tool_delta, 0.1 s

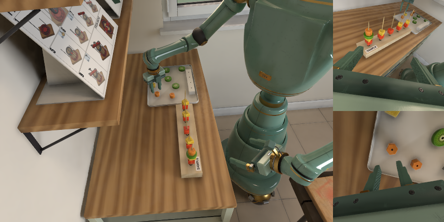R -115 879 1020, 0 100 1, 84 0 55, 36. L 232 747 502, -61 45 65, 73 0 68, 110. Camera 1719, -5 72 69, 100 6 0

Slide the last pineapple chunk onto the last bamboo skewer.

R525509506500500524500 L500500500
